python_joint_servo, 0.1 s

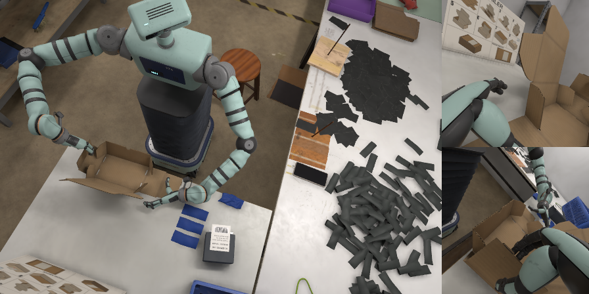R joints 77 71 -63 98 -86 77 104, 512 -204 882, 0 -7 -100, -1 100 -7, 41, tips 12 12 105, 18 66 106, 4 66 105. L joints 50 52 -54 76 -38 44 146, 554 117 793, -32 -89 -33, -94 34 0, 81, tips 13 31 89, 18 -110 89, 4 -110 91. Torso joints 175. Base. Camera 819 379 1992, -42 -4 -91, -30 95 10
right.servo_j([1.343, 1.241, -1.107, 1.703, -1.510, 1.336, 1.819])
right.gripper.move(0.041)
right.move_thumb(0.012, 0.012, 0.105)
right.move_index(0.018, 0.066, 0.106)
right.move_middle(0.004, 0.066, 0.105)
left.servo_j([0.878, 0.901, -0.945, 1.329, -0.664, 0.775, 2.553])
left.gripper.move(0.081)
left.move_thumb(0.013, 0.031, 0.089)
left.move_index(0.018, -0.110, 0.089)
left.move_middle(0.004, -0.110, 0.091)
torso.move(0.175)
base.move(0.000, 0.000, 0.000)

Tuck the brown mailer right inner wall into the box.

right.servo_j([1.356, 1.249, -1.102, 1.709, -1.506, 1.350, 1.823])
right.gripper.move(0.042)
right.move_thumb(0.013, 0.012, 0.105)
right.move_middle(0.004, 0.066, 0.106)
left.gripper.move(0.080)
left.move_thumb(0.012, 0.031, 0.089)
left.move_middle(0.004, -0.109, 0.092)
